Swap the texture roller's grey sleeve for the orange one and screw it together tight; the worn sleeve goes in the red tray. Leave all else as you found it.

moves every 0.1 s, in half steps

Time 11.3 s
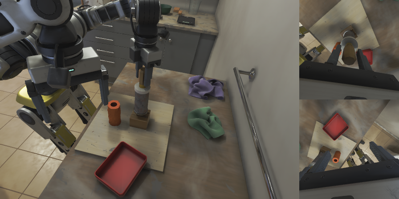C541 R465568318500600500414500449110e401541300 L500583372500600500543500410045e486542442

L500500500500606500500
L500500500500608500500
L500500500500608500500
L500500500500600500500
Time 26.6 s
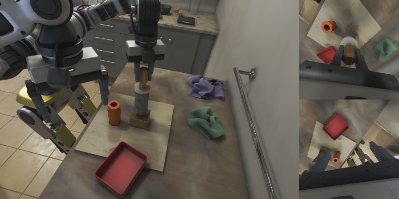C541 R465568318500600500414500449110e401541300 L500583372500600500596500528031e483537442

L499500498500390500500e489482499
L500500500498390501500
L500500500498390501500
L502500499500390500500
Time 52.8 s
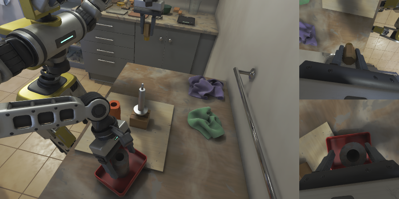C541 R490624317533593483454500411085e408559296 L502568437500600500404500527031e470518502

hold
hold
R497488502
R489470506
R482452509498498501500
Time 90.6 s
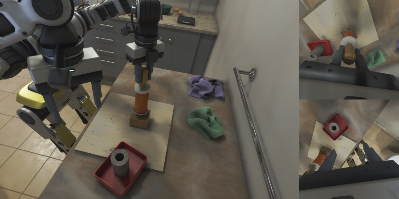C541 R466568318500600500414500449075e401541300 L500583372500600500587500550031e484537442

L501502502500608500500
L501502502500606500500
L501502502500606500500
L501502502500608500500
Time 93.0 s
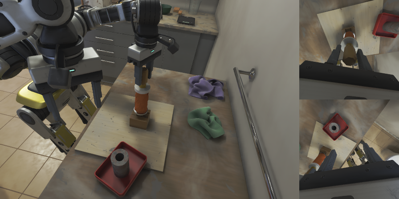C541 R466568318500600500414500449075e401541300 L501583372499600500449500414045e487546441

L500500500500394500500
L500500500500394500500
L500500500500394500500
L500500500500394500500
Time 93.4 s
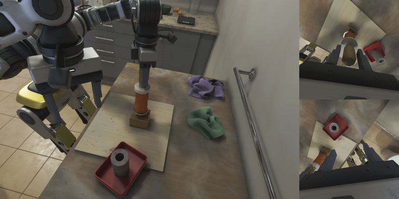C541 R466568318500600500414500449075e401541300 L501583372500600500527500404045e486543441

L500500500500394500500
L500498500500394500500
L500500500500394500500
L500500500500394500500
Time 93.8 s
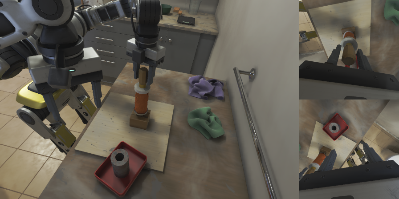C541 R466568318500600500414500449075e401541300 L501583372500600500588500452045e486541442

L500500500500394500500
L500500500500394500500
L500500500500394500500e491482502
L500500500500394500500
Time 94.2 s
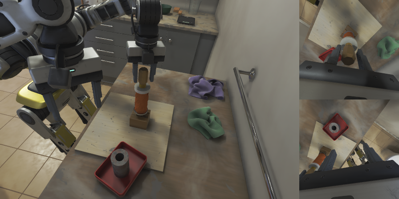C541 R466568318500600500414500449075e401541300 L501583372500600500595500531045e484539442

L500500500500394500500
L500500500500394500500
L500500500500394500500
L499500498500394500500
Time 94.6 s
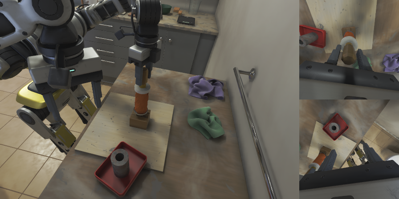C541 R466568318500600500414500449075e401541300 L501583372500600500553500585045e483536442

L500500500500394500500
L500500500500394500500
L500500500500394500500
L500500500500394500500
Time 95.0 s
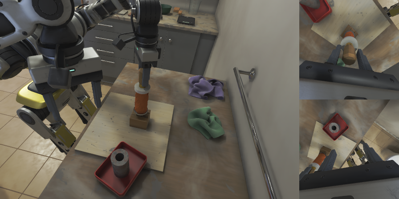C541 R466568318500600500414500449075e401541300 L501584372500600500465500594045e481533442

L500498500500394500500
L500500500500394500500e482482494
L500500500500394500500
L500500500500394500500
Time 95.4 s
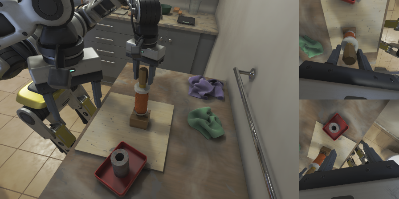C541 R466568317500600500414500449075e402541300 L501583372500600500408500540045e478530441

L500500500500402500500
L500500500500438500500
hold
hold
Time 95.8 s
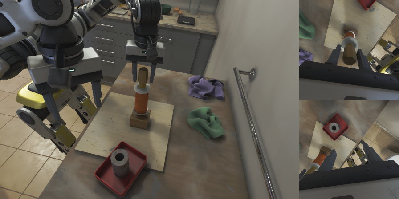C541 R466568318500600500414500449075e401541300 L501583372500600500400500503045e476528440

hold
L500500500500514500477
L500500500500532500500
L500500500500564500500
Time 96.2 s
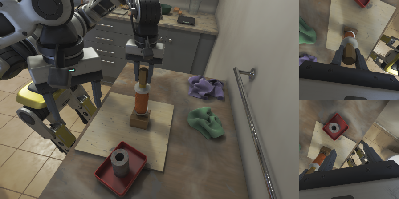C541 R466568318500600500414500449075e401541300 L501583372500600500401500515031e476529440

L500500500500592500500
L501500502501604502500
L501500502501606502500
L500500500500608500500
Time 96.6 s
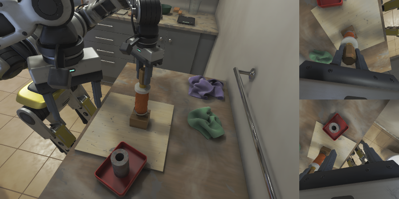C541 R466568317500600500414500449075e401541300 L501583372500600500446500584031e480532441

L498500501500608500500
L500500500500606500500
L500500500500606500500
L501500502500608500500
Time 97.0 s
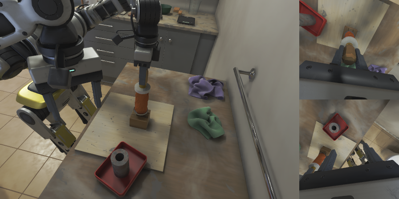C541 R466568317500600500414500449075e401541300 L501583372500600500524500597031e482535442

L501500502500608500500e506508501
L501500502500606500500
L500500500502606499500
L500500500502608499500
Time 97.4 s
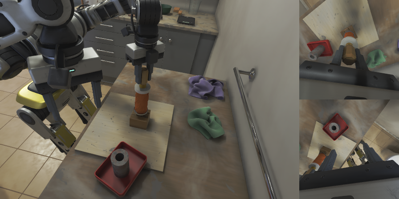C541 R466568317500600500414500449075e401541300 L501583372500600500581501558031e484538442

L501500502502608499500
L501500502500608500500
L501500502500608500500
L501500502502606499500
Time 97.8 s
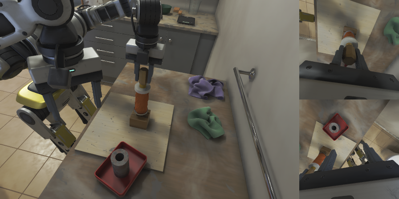C541 R466568317500600500414500449075e401541300 L501583372499600500595500470031e485541442

L500500500502606499500
L500502500502608499500
L501502502500608500500
L501500502500608500500
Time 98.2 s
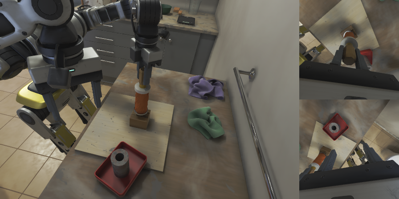C541 R466568318500600500414500449075e401541300 L500584372499600500553500415031e486543441

L500500500500608500500
L500502500500606497500e502502499
L500502500500606497500
L503502500500608500500
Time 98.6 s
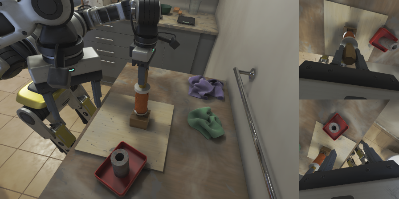C541 R465568318500600500414500449075e401541300 L500584372500600500465500406031e487545441

L503502500500608500500
L500502500500608500500
L500502500500600497500
L500502500502562499500
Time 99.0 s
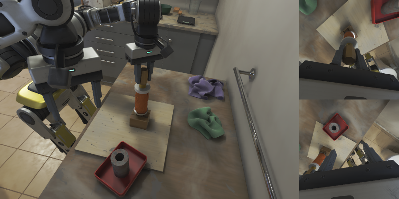C541 R466568318500600500414500449075e401541300 L500584372500600500411500455031e488547441

L502502499500522500500
hold
hold
L500502500500480500514
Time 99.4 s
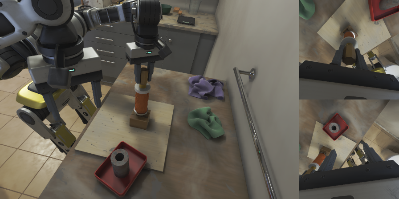C541 R466568318500600500414500449075e401541300 L501584372500600500410500457037e488547441

L500502500500456500500
L500500500499432498500
L500498500499412498500
L500498500500400500500
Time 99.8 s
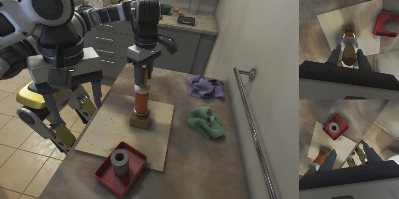C541 R466568318500600500414500449075e401541300 L501584372500600500447500415045e488546441

L500500500501398502500
L500500500500400500500
L500500500500400500500e496486501
L500500500500400500500
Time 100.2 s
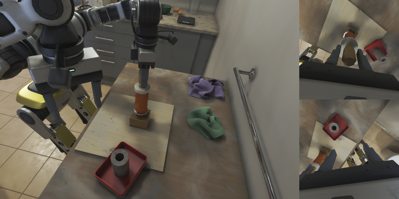C541 R466568318500600500414500449075e401541300 L501584372500600500520500402045e487544441

L500498500500400500500
L500500500500400500500
L500500500500398500500
L500500500500398500500
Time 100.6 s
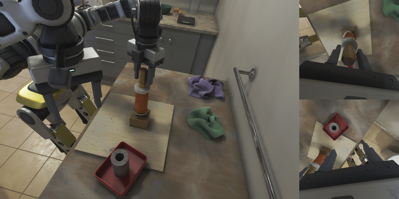C541 R466568318500600500414500449075e401541300 L501584372500600500583500444045e486542441

L499500498500400500500
L500500500500400500500
L500500500500400500500
L500500500500400500500e492482503
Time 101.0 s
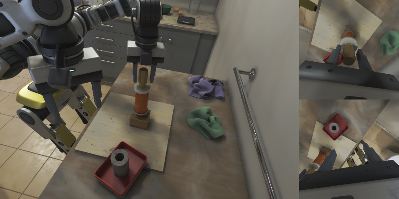C541 R466568318500600500414500449075e401541300 L501584372500600500600500507045e485540442

L500500500500400500500
L498500501500398500500
L500500500500398500500
L500500500502400499500
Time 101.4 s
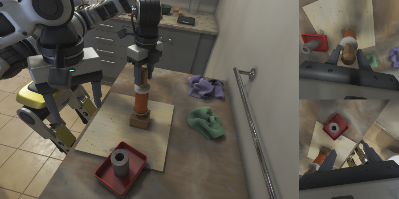C541 R466568318500600500414500449075e401541300 L501584372500600500560500580045e484537442

L500500500500400500500
L500500500500400500500
L500500500500406500500
L500500500500442500500
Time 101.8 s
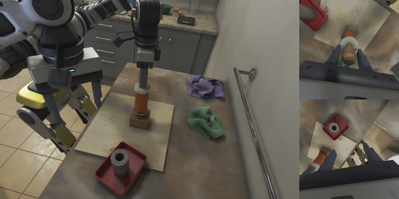C541 R466568318500600500414500449075e401541300 L501584372500600500494500600045e482535442

L500500500500480500500
hold
hold
L500500500500514500477
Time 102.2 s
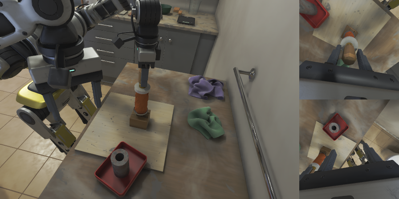C541 R466568318500600500414500449075e401541300 L501584372500600500491500600042e482534442

L500500500500534500500
L500500500500566500500
L500500500500594500500
L500500500500606500500
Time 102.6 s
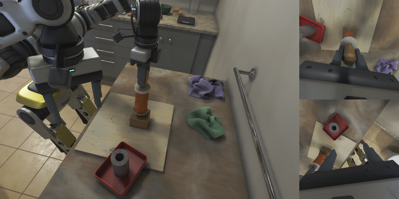C541 R466568318500600500414500449075e401541300 L501584372500600500545500589031e483536442

L501500502500610500500
L501500502500610500500
L501500502500610500500
L501500502500610500500e502506499
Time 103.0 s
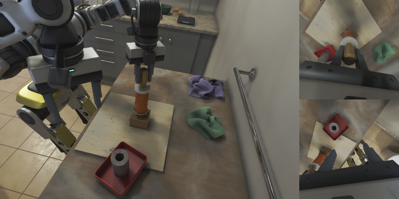C541 R466568317500600500414500449075e401541300 L501584372499600500597501526031e485539442

L500500500500610500500
L500500500500610500500
L500500500500606500500
L501500502500588500500
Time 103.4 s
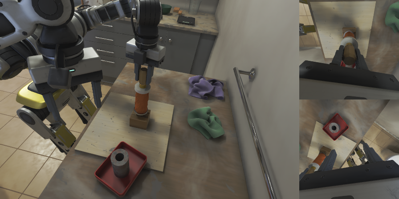C541 R466568318500600500414500449075e401541300 L500584372499600500586501449031e486541442

L501500502500568500500
L501500502500558500500
L501500502500558500500
L501500502500558500500
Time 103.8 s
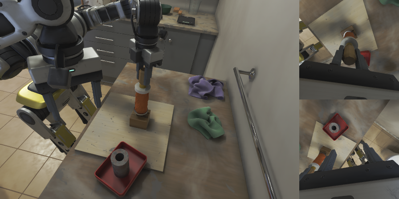C541 R466568317500600500414500449075e401541300 L500584372499600500555500417031e486543442

L501500502500556500500
L501500502500544500500
L502500499500530500500
L502500499500522500500
